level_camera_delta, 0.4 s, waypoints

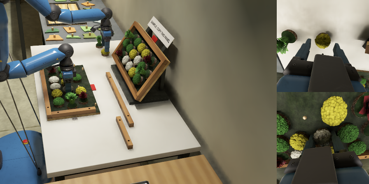R -295 995 1483, 0 100 0, 31 0 -95, 51. L -136 971 1958, 0 100 0, 31 0 -95, 72. Base. Camera 1027, 4 55 83, 100 -8 0

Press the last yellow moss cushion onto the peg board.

R501508500500500500488 L500535499500500500490 B500500500
